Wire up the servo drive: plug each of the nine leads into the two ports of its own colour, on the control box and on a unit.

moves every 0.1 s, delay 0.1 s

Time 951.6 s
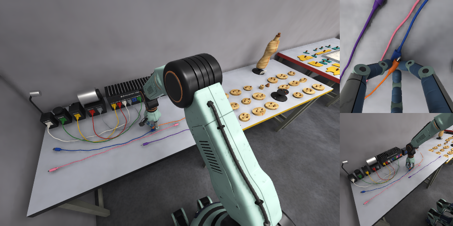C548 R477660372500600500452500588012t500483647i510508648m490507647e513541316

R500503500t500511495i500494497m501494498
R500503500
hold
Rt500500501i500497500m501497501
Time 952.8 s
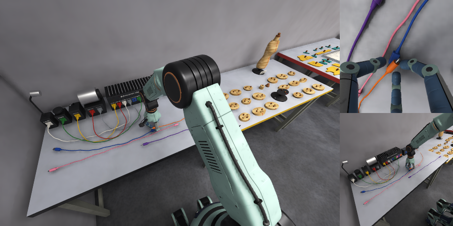C548 R477661372500600500452500588026t500471645i514508646m486508646e512542316

hold
hold
hold
R500496500501499500500i500500501
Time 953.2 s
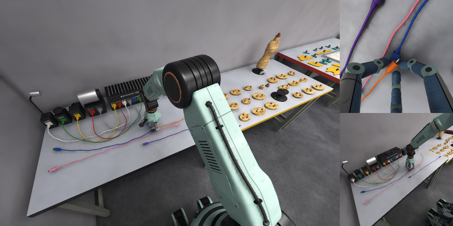C548 R477661372500600500452500588021t500475647i513508646m486508647e512542316

R500492500503499500500
R500489499506499500500
R500488498510498500500
R501491498513496501500
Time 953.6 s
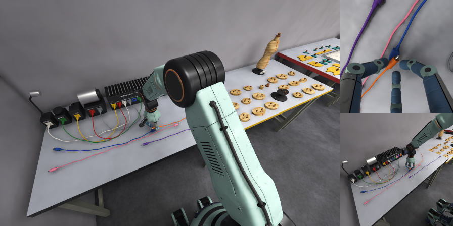C548 R477658372500600507451494587021t500475647i513508647m487508647e513539314

R502494498515495502500
R503496498515495504500
R503496498513495506500
R504497499511495509500
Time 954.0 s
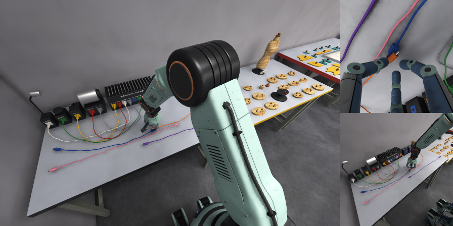C548 R477655371494596528446473579021t500475647i513508647m487507647e515531307

R505499499510494511500
R505499499508495512500
R505498501505496512500
R505499501503496513500
